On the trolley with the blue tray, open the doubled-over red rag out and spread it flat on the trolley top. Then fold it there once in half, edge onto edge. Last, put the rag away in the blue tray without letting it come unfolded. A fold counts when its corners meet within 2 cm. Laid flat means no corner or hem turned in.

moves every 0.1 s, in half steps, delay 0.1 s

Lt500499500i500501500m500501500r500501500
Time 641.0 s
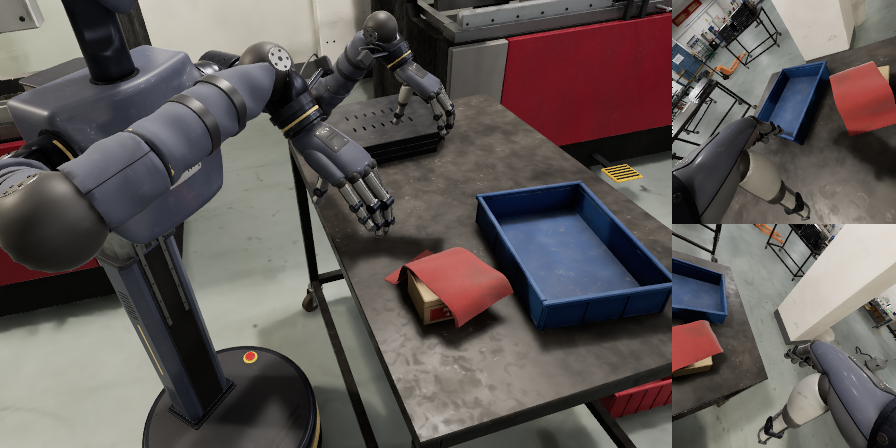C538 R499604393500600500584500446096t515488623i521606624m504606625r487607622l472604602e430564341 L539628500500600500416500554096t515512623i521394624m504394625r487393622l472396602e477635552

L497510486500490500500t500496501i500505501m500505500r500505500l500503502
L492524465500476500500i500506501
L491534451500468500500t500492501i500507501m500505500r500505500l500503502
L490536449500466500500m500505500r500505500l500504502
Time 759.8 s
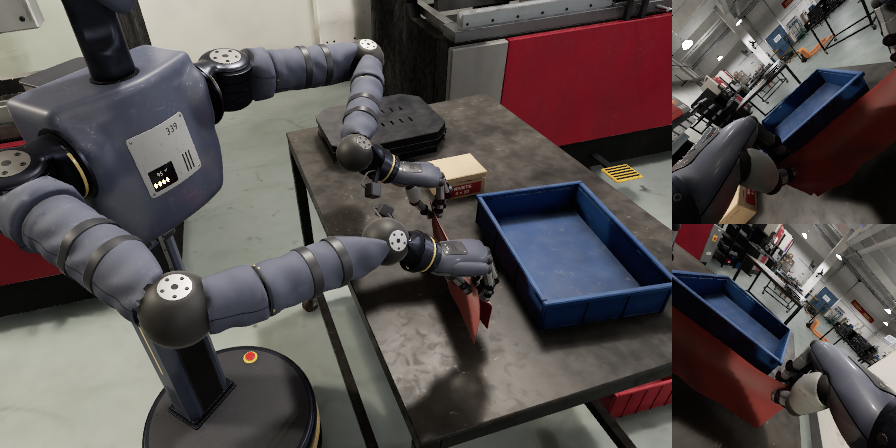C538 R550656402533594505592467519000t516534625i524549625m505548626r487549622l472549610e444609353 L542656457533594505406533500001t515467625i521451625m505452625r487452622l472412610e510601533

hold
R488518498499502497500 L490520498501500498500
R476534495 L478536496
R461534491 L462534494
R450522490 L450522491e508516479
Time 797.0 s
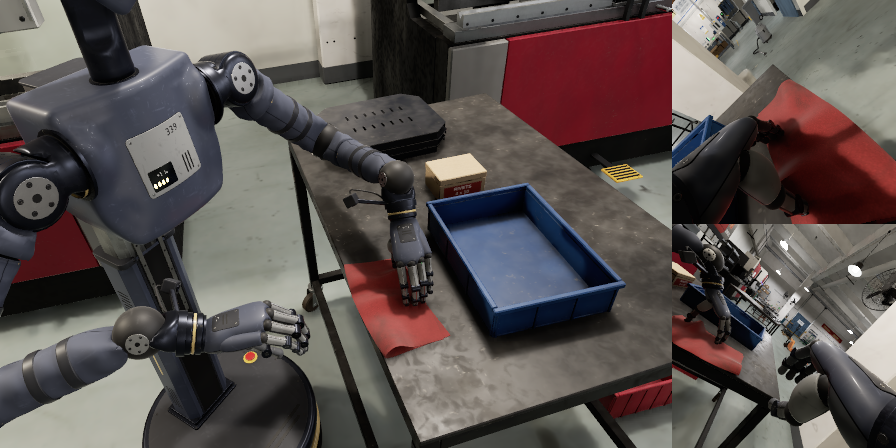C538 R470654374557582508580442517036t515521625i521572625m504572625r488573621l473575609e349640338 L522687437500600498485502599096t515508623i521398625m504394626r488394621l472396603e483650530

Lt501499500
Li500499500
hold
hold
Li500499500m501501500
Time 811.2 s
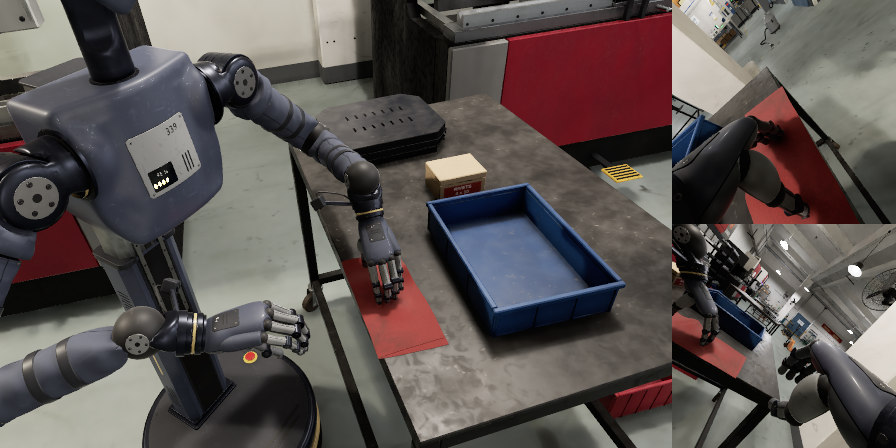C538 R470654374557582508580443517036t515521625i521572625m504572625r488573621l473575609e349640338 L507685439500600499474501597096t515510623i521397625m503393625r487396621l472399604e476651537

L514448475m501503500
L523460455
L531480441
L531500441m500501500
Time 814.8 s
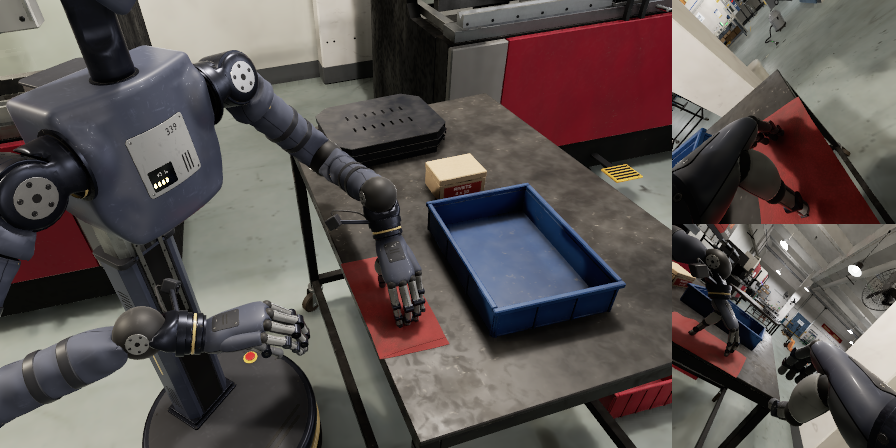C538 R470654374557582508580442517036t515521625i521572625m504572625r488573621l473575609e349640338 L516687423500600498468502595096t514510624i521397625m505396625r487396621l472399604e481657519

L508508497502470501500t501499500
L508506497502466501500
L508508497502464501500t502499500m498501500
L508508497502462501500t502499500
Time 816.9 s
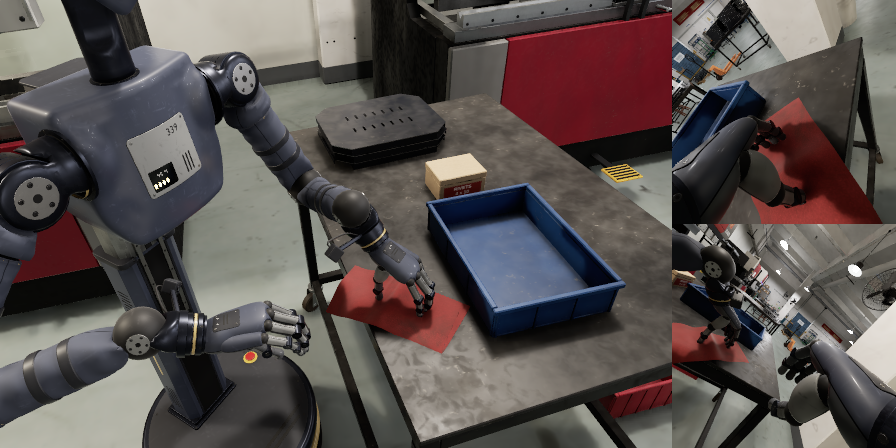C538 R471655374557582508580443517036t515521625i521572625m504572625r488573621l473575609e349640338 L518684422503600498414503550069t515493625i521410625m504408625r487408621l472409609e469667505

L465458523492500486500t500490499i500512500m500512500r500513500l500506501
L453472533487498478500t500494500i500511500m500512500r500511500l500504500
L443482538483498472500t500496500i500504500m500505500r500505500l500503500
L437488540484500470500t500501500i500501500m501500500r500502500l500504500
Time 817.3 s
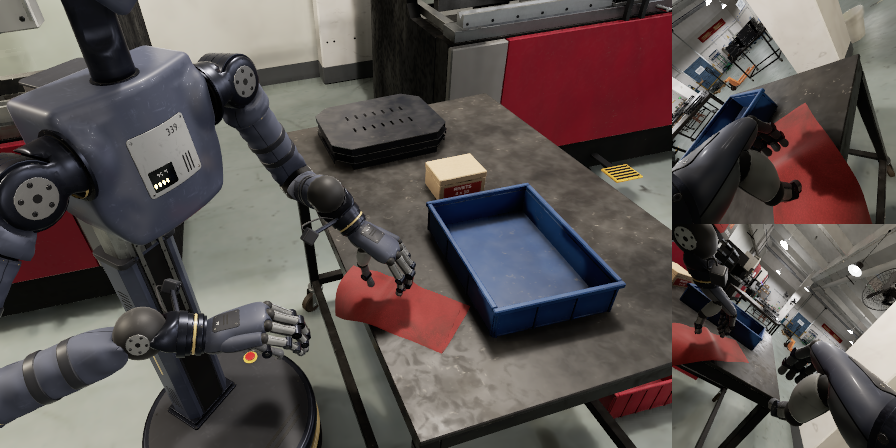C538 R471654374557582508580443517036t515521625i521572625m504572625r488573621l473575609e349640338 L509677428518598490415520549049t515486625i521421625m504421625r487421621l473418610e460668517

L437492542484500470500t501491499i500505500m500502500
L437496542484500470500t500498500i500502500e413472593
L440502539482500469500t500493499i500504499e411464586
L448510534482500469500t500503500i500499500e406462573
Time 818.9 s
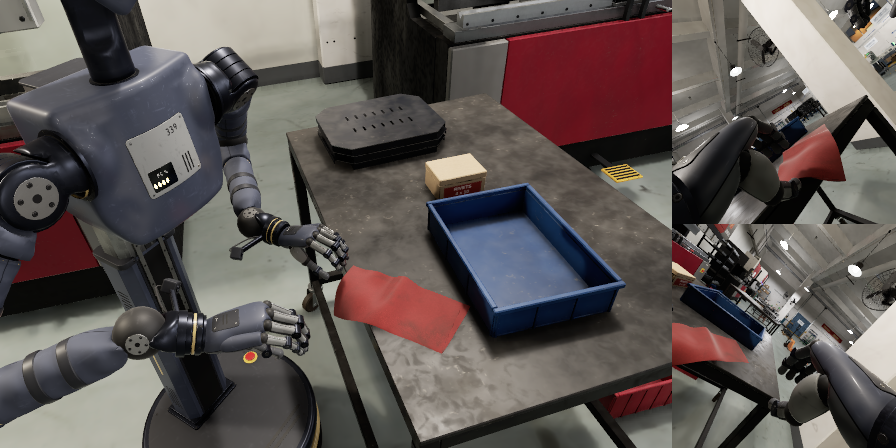C538 R470654374557582508580442517036t515521625i521572625m504572625r488573621l473575609e349640338 L485683444567563461446578532047t515484624i521422625m504422625r487422621l472420610e419652546

L520538488486502480500i500498500m500498500
L523530485491502484500
L526520482495500492500
L528510483
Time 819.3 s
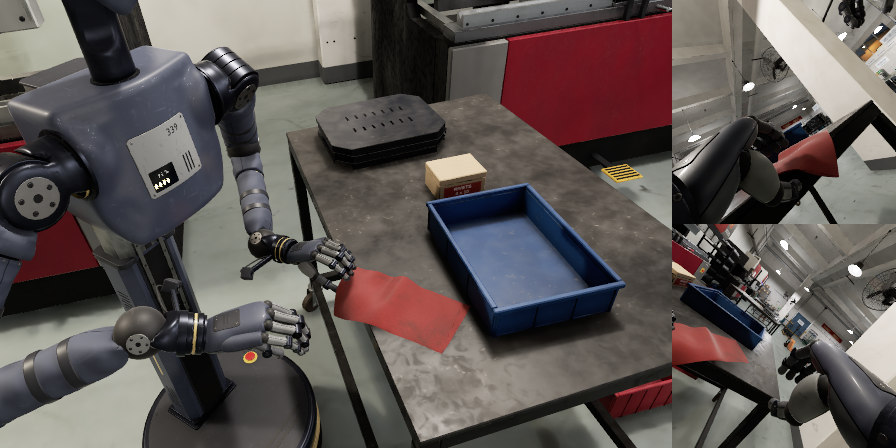C538 R471654374557582508580443517036t515521625i521572625m504572625r488573621l473575609e349640338 L490689440574551456456586526050t515485624i521420625m504420625r487420621l472418610e427658542

L527504485
L521504489
L513502494
hold
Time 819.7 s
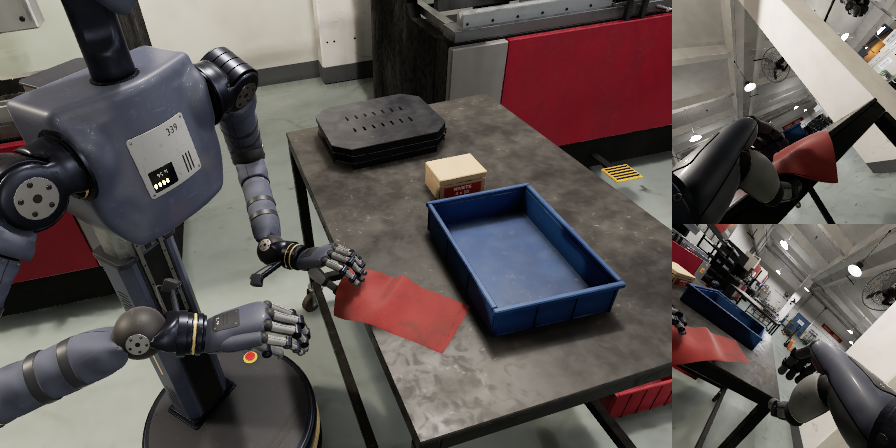C538 R471654374557582508580443517036t515521625i521572625m504572625r488573621l473575609e349640338 L495690438574551456456586526050t515485624i521420625m504420625r487420621l472418610e429660539

hold
hold
L497498501t500495500i500505500m500505500r500505500l500503500
L497496501502500501500
L495496502t500495500i500505500m500505500r500505500
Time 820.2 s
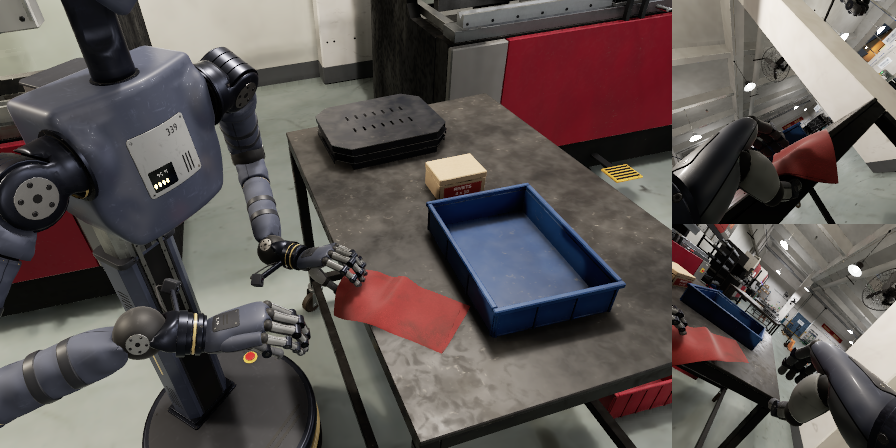C538 R470654374557582508580443517036t515521625i521572625m504572625r488573621l473575609e349640338 L495689438574552457455586526043t515482624i521424625m504424625r487424621l472421610e429660539

L495496502t500496500i500505500m500505500r500505500l500503500
L495496502t500497500i500505500m500505500r500505500l500503500
L497496503t500497500i500505500m500505500r500505500l500503500
L497496503t500497500i500505500m500505500r500505500l500503500
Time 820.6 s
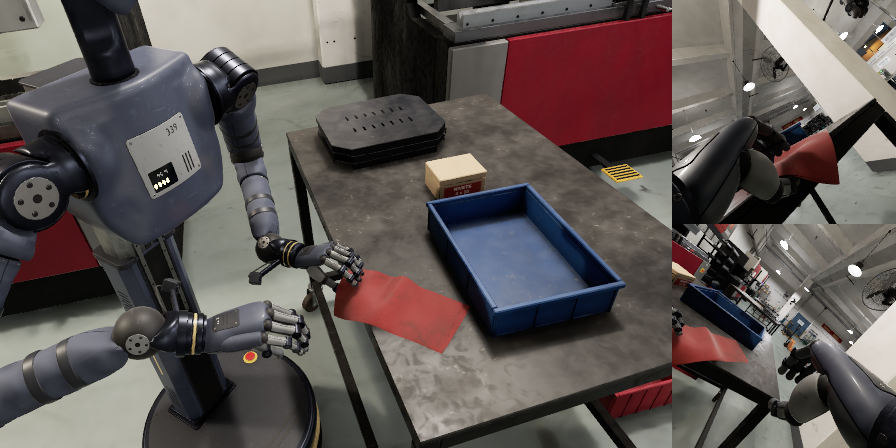C538 R470654374557582508580443517036t515521625i521572625m504572625r488573621l473575609e349640338 L493689439574552457455585527034t515478624i521430625m504430625r487429621l472424610e428659540

L497496501t500497500i500505500m500505500r500505500l500503500
L497496501t500497500i500505500m500505500r500505500l500504500
L495496502t500496500i500505500m500505500r500505500l500504500
L495496502i500505500m500505500r500505500l500504500
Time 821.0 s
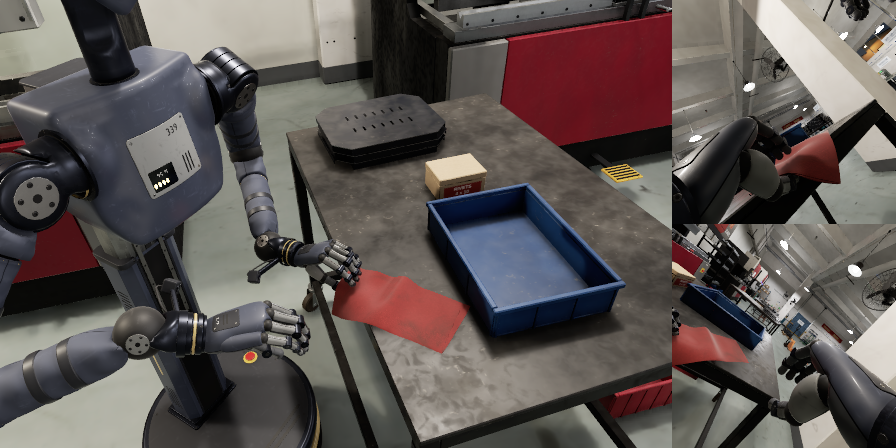C538 R470654374557582508580443517036t515521625i521572625m504572625r488573621l473575609e349640338 L493688439574552457455585526024t515475624i521436625m504436625r487436621l472428610e428659541

L495496502t500496500i500505500m500505500r500505500l500505500
L497496503t500496500i500505500m500505500r500505500l500506500
L497496503t499496500i500506500m500505500r500505500l500506500
Lt499496500i500506500m500505500r500505500l501506500
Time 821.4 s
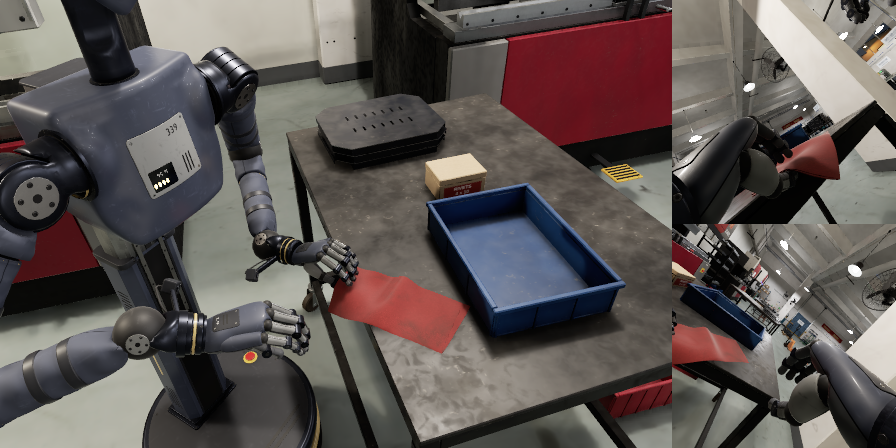C538 R470654374557582508580443517036t515521625i521572625m504572625r488573621l473575609e349640338 L492687440574552457455585527013t515470624i521442626m504442625r487442622l472435610e427658541

Lt500496500i500506500m500505500r500505500l501506500
Lt500496500i500506500m500505500r500505500l500506500
Lt500495500i500506499m500505500r500505500l500506499
Lt500495500i500506498m500505500r500505500l500506499
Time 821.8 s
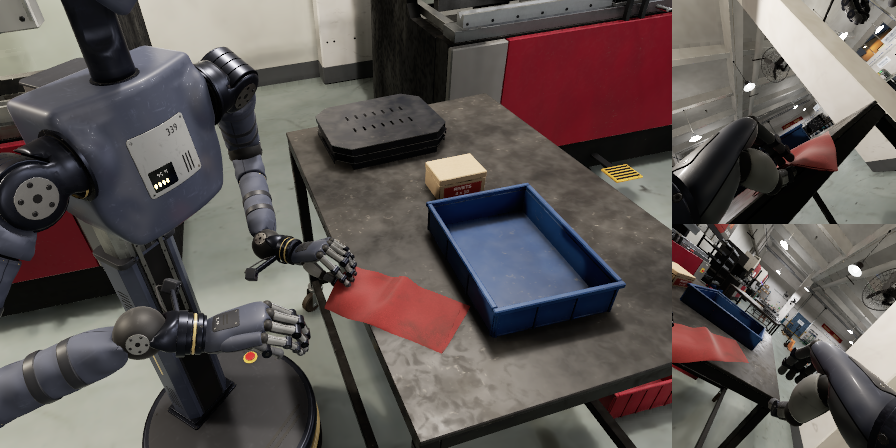C538 R470654374557582508580443517036t515521625i521572625m504572625r488573621l473575609e349640338 L492687440574552457455585527002t515466624i521449626m504448626r487448622l472442610e427658541

Lt500495500m500506500r500505500l500506500
hold
Lt501487496i499506498m501504498l500505500
Lt502476492i499512496m501507496
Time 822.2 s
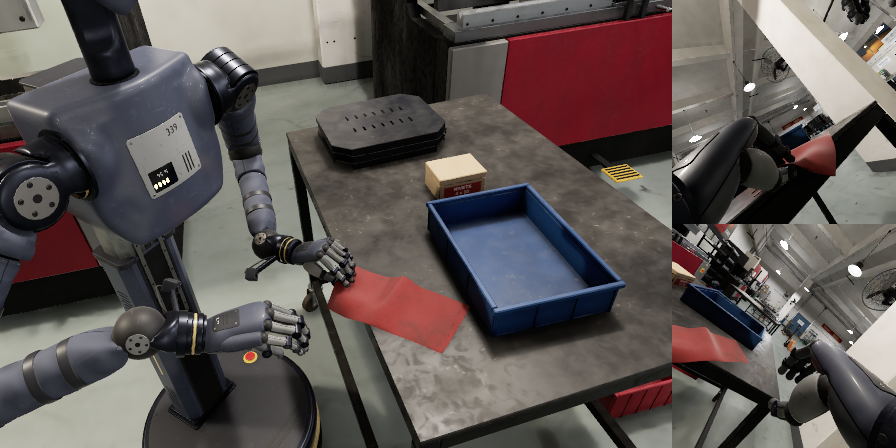C538 R470654374557582508580443517036t515521625i521572625m504572625r488573621l473575609e349640338 L492687440574552457455586526001t515467626i521450625m504450627r487452622l472449609e427658541

L500500500t503469487i498516493m501509494
hold
hold
L503488497502500505500
L508472495506500511500e474496496
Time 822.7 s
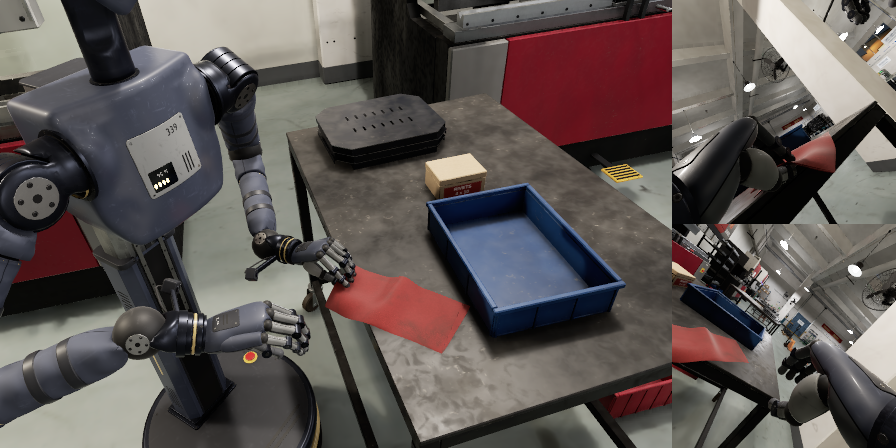C538 R470654374557582508580443517036t515521625i521572625m504572625r488573621l473575609e349640338 L492687439573552457455585527000t515466625i522451625m504451626r487452622l472451609e426658542

L515462489511498517500m501508496
L519456484512498520500
L523454479513500522500
L526454476512500524500e516522470
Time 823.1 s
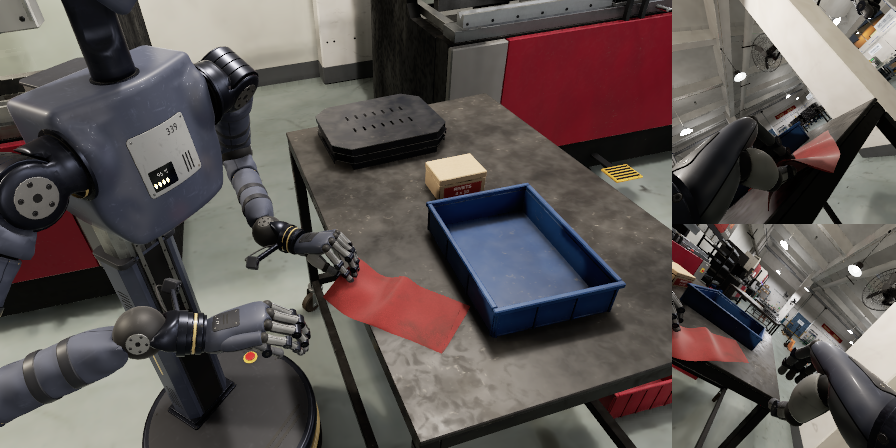C538 R470654374557582508580443517036t515521625i521572625m504572625r488573621l473575609e349640338 L495679437566565462444576532000t515466625i522450625m503451626r487452622l472451609e418659536

L530454473514500525500e573530477
L533456470517502528500e601536466
L532456467518502531500e603538443
L530454467518502531500e600534423
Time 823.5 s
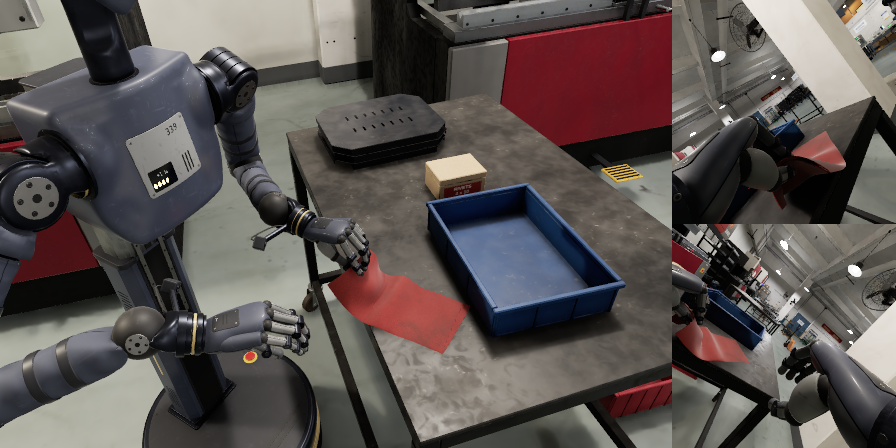C538 R471655374557582508580443517036t515521625i521572625m504572625r488573621l473575609e349640338 L502669431552580470431560540000t515466625i522450625m503451626r487452622l472451609e436667528

L518466475515502523500e573522434
L506484490e534510468
L500496500501500503500e507502492
L499500502
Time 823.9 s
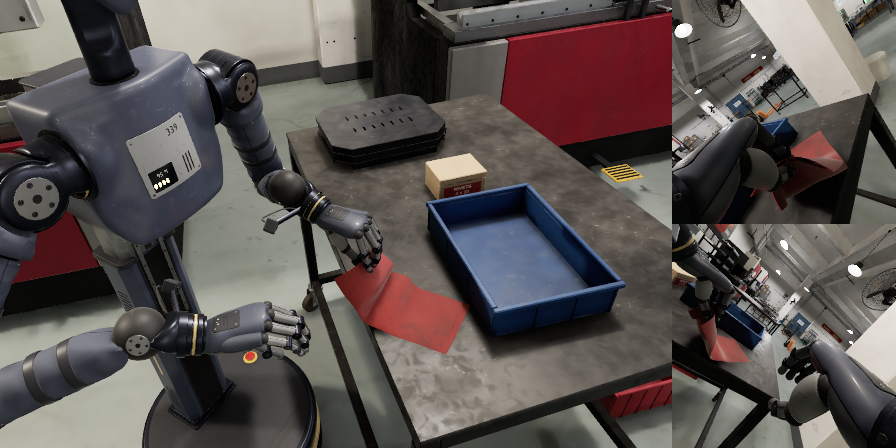C538 R471655374557582508580443517036t515521625i521572625m504572625r488573621l473575609e349640338 L504664427541588476424547545000t515466625i522450625m503451626r487452622l472451609e445670519

hold
hold
hold
hold
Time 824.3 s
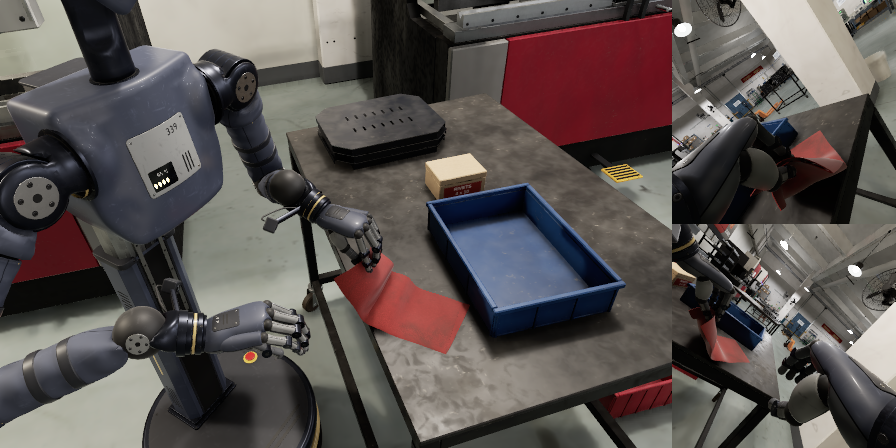C538 R471654374557582508580443517036t515521625i521572625m504572625r488573621l473575609e349640338 L504664427541588476424547545000t515466625i522450625m503451626r487452622l472451609e445670519

hold
hold
hold
L509478493503504503500
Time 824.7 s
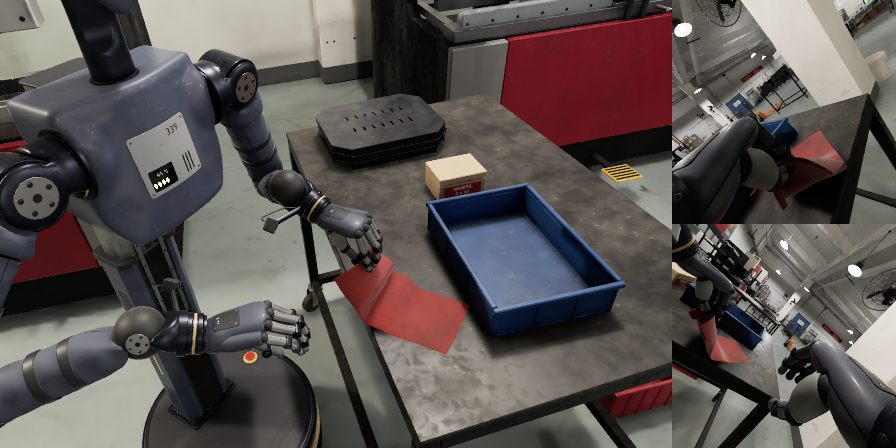C538 R470654374557582508580443517036t515521625i521572625m504572625r488573621l473575609e349640338 L504664427541588476424547545000t515466625i522450625m503451626r487452622l472451609e445670519

L520456486504506506500
L531438480505508508500
L535430477506510511500
L533424474508512512500
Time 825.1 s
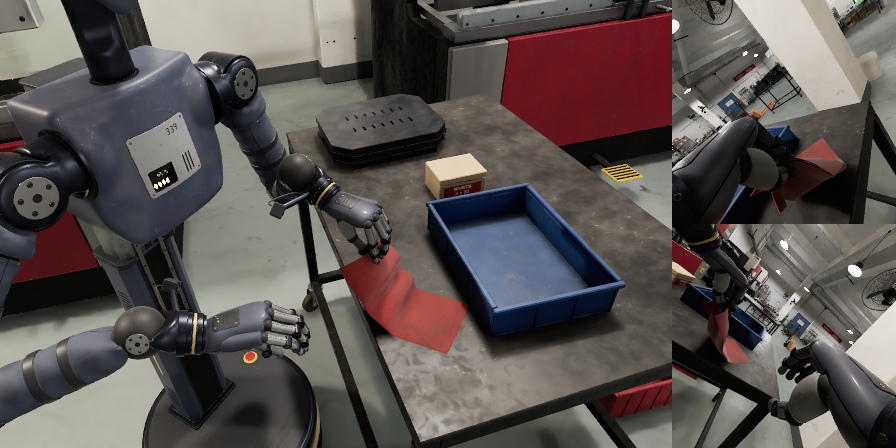C538 R470654374557582508580443517036t515521625i521572625m504572625r488573621l473575609e349640338 L510652423534591477424541551000t515466625i522450625m503451626r487452622l472451609e460670507

L535422475509514510500e602470419
L537422476509514510500e599460420
L537422476506512511500e588452420
L536422478506512511500
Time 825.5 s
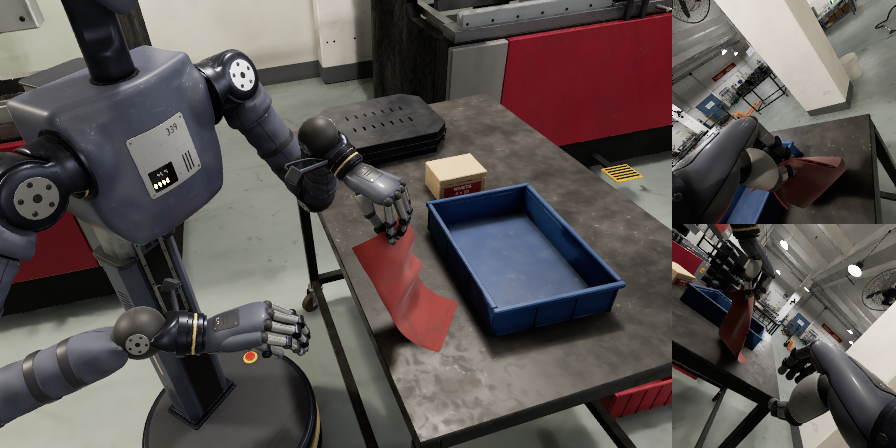C538 R470655374557582508580443517036t515521625i521572625m504572625r488573621l473575609e349640338 L517636418524595480427531561000t515466625i522450625m503451626r487452622l472451609e481662489

L539422481507514509500
L542424486504522506500
L543424493501528503500
L546424498500532500500e568430507
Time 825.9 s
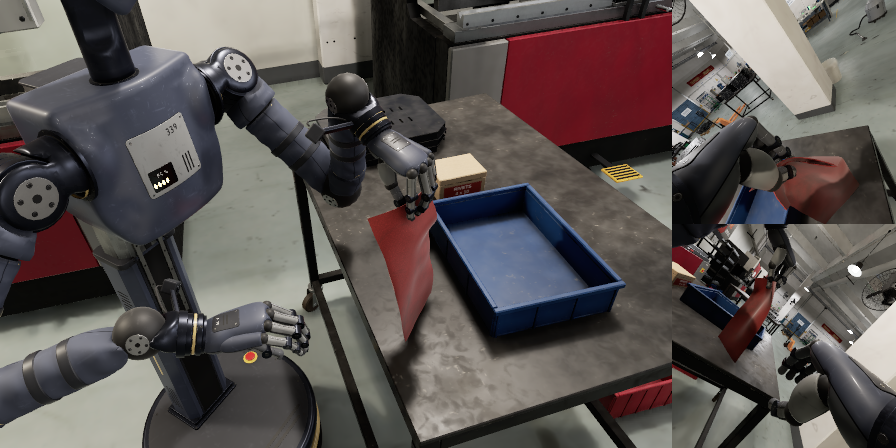C538 R470655374557582508580442517036t515521625i521572625m504572625r488573621l473575609e349640338 L526619415517597481436525573000t515466625i522450625m503451626r487452622l472451609e495649478

L547426501498532499500e577418540
L552432503498532499500e569418550
L561442504498534499500e550430532
L571458504498528499500e531448514
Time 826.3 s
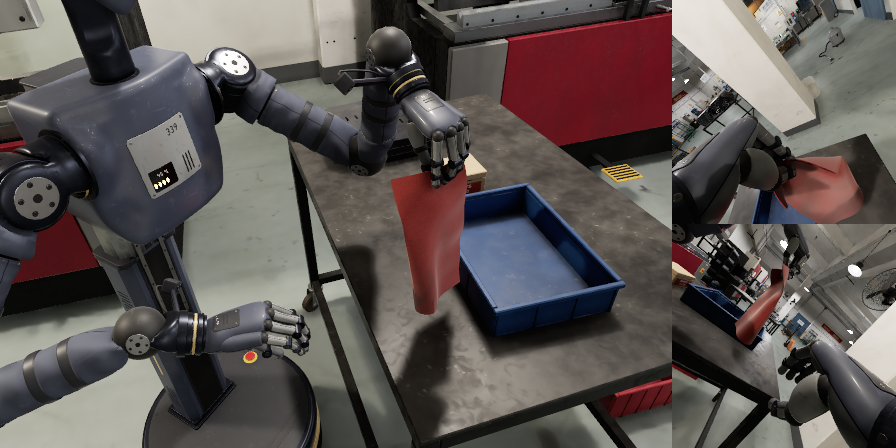C538 R471654374557582508580443517036t515521625i521572625m504572625r488573621l473575609e349640338 L537605415512597477456526586000t515466625i522450625m503451626r487452622l472451609e509632486

L580474505496522500500
L585490507496518499500
L587500508496516499500
L587504508496516499500
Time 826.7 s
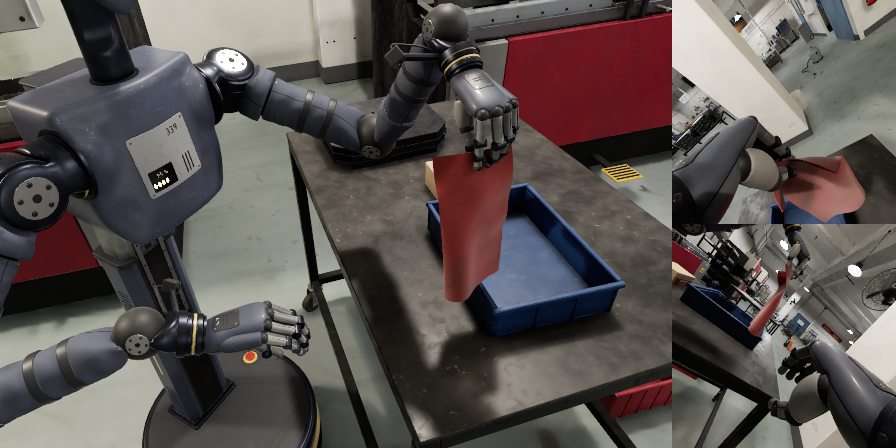C538 R470654374557582508580443517036t515521625i521572625m504572625r488573621l473575609e349640338 L555601416508596474470527591000t515466625i522450625m503451626r487452622l472451609e513624486

L587504508496516499500
L583504508496516499500
L577504506497514497500
L564504505499512497500
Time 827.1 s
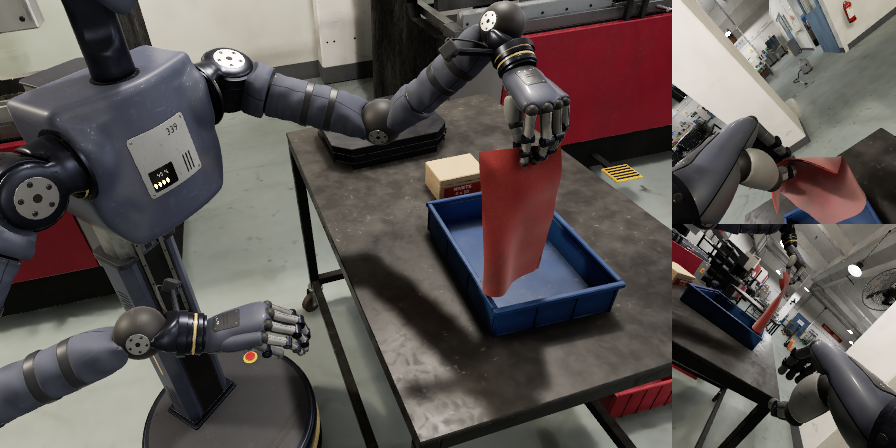C538 R471654374557582508580443517036t515521625i521572625m504572625r488573621l473575609e349640338 L573602417505595470481530594000t515466625i522450625m503451626r487452622l472451609e517614484

L552502505499510497500
L540500502499508497500
L533500502498506499500
L518500503
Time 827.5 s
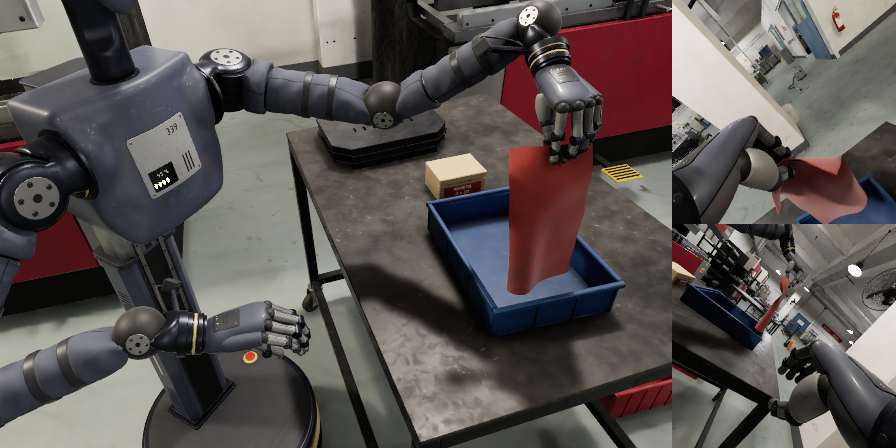C538 R470654374557582508580443517036t515521625i521572625m504572625r488573621l473575609e349640338 L582603418503595469488531594000t515466625i522450625m503451626r487452622l472451609e519604481

L506500502
hold
hold
hold
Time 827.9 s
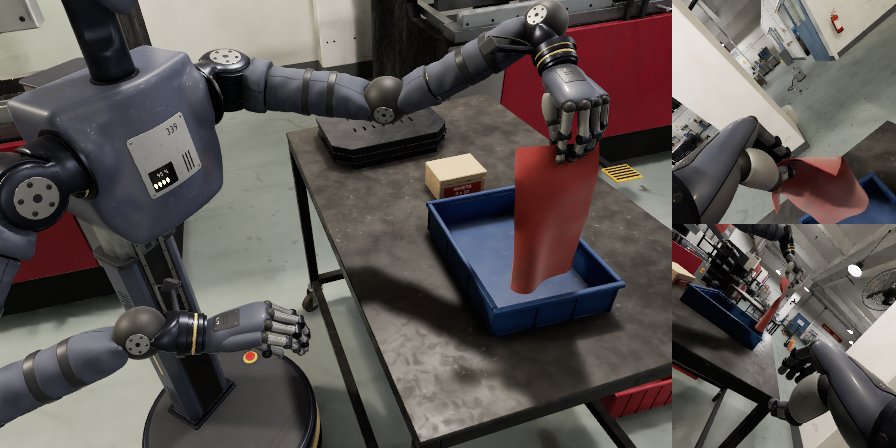C538 R470654374557582508580443517036t515521625i521572625m504572625r488573621l473575609e349640338 L583603418503595469488531594000t515466625i522450625m503451626r487452622l472451609e519603481

hold
L500500500
hold
hold
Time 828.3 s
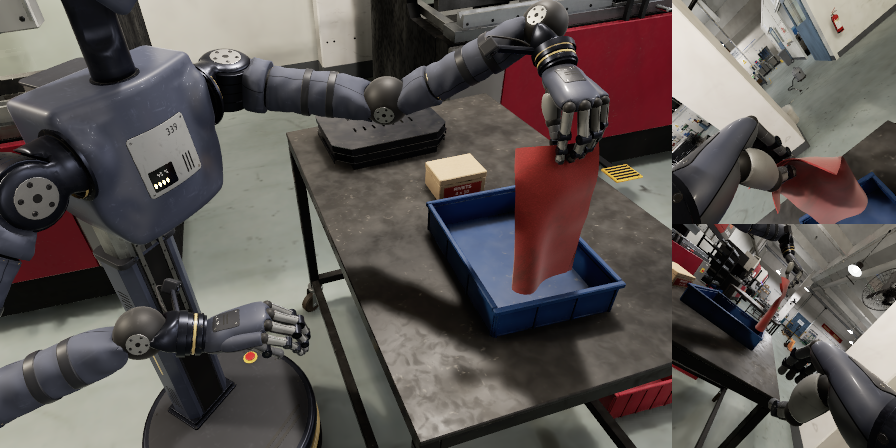C538 R471654374557582508580443517036t515521625i521572625m504572625r488573621l473575609e349640338 L583603418503595469488531594000t515466625i522450625m503451626r487452622l472451609e519603481

hold
hold
hold
hold
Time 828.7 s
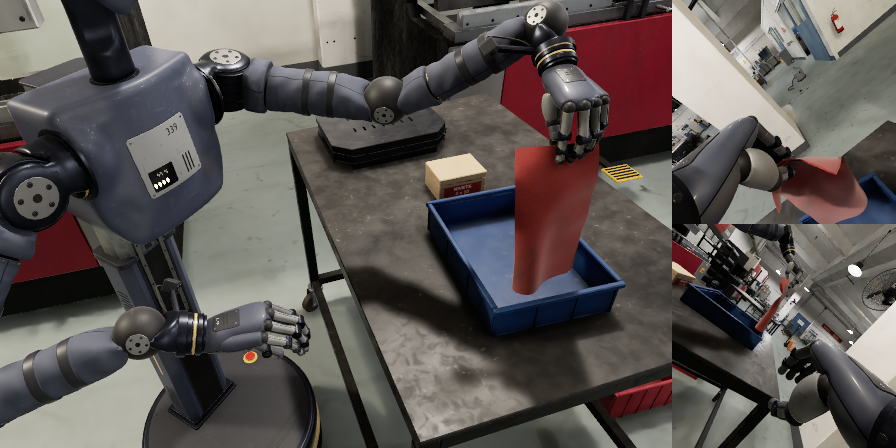C538 R470654374557582508580443517036t515521625i521572625m504572625r488573621l473575609e349640338 L583603418503595469488531594000t515466625i522450625m503451626r487452622l472451609e519603481

hold
L503524499498494499500
L504550495496490499500
L507562492494490498500
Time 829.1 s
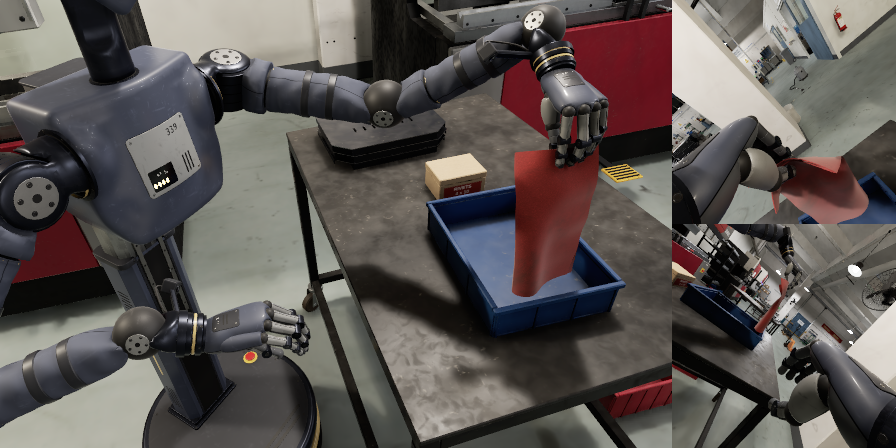C538 R470654374557582508580443517036t515521625i521572625m504572625r488573621l473575609e349640338 L583608417505595468485532593000t515466625i522450625m503451626r487452622l472451609e518609482

L509558486494494498500
L508556479496496499500
L506554479496498499500
L504554489496500499500
